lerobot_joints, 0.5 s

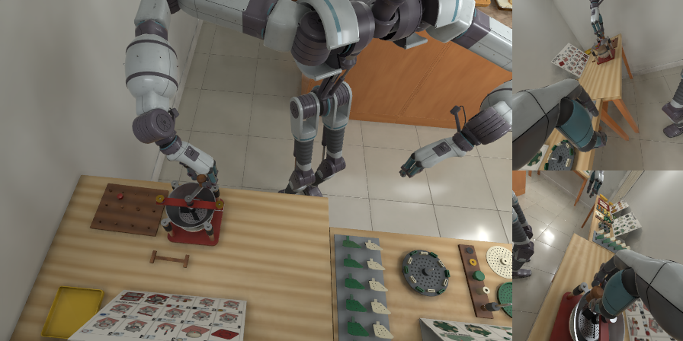R joints 92 138 -100 120 124 -56 -81, 153 -648 229, 4 -8 -100, 72 69 -3, 23, tips 21 35 153, 34 79 154, 9 77 155. L joints 75 52 -75 132 85 -59 -15, 414 23 225, -2 -2 -100, 2 100 -2, 23, tips 21 -28 153, 22 -88 154, 9 -54 93. Torso joints 549. Base. Camera 646 -708 1113, -44 23 -87, 42 91 3
{"right_j1.pos": 92.1, "right_j2.pos": 138.5, "right_j3.pos": -100.1, "right_j4.pos": 119.8, "right_j5.pos": 123.9, "right_j6.pos": -56.3, "right_j7.pos": -80.6, "right_grip.pos": 19, "right_thumb_x.pos": 21.1, "right_thumb_y.pos": 35.0, "right_thumb_z.pos": 153.4, "right_index_x.pos": 33.9, "right_index_y.pos": 79.3, "right_index_z.pos": 154.4, "right_middle_x.pos": 9.0, "right_middle_y.pos": 76.9, "right_middle_z.pos": 154.6, "left_j1.pos": 75.5, "left_j2.pos": 51.7, "left_j3.pos": -75.3, "left_j4.pos": 132.4, "left_j5.pos": 84.9, "left_j6.pos": -59.4, "left_j7.pos": -15.4, "left_grip.pos": 19, "left_thumb_x.pos": 21.5, "left_thumb_y.pos": -27.9, "left_thumb_z.pos": 153.0, "left_index_x.pos": 22.1, "left_index_y.pos": -88.5, "left_index_z.pos": 154.2, "left_middle_x.pos": 8.6, "left_middle_y.pos": -54.3, "left_middle_z.pos": 92.9, "t1.pos": 548.7, "forward.pos": 0.0, "left.pos": 0.0, "turn_left.pos": 0.0}

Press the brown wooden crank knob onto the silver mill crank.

{"right_j1.pos": 92.3, "right_j2.pos": 138.1, "right_j3.pos": -100.9, "right_j4.pos": 119.4, "right_j5.pos": 123.7, "right_j6.pos": -55.9, "right_j7.pos": -80.8, "right_grip.pos": 6, "right_thumb_x.pos": 21.9, "right_thumb_y.pos": 48.1, "right_thumb_z.pos": 150.2, "right_index_x.pos": 32.8, "right_index_y.pos": 73.2, "right_index_z.pos": 152.6, "right_middle_x.pos": 8.8, "right_middle_y.pos": 69.8, "right_middle_z.pos": 152.6, "left_j1.pos": 75.5, "left_j2.pos": 51.6, "left_j3.pos": -75.3, "left_j4.pos": 132.3, "left_j5.pos": 84.9, "left_j6.pos": -59.5, "left_j7.pos": -15.3, "left_grip.pos": 20, "left_thumb_x.pos": 21.3, "left_thumb_y.pos": -27.6, "left_thumb_z.pos": 153.1, "left_index_x.pos": 21.8, "left_index_y.pos": -88.5, "left_index_z.pos": 154.2, "left_middle_x.pos": 8.5, "left_middle_y.pos": -54.2, "left_middle_z.pos": 92.6, "t1.pos": 548.6, "forward.pos": 0.0, "left.pos": 0.1, "turn_left.pos": 0.0}
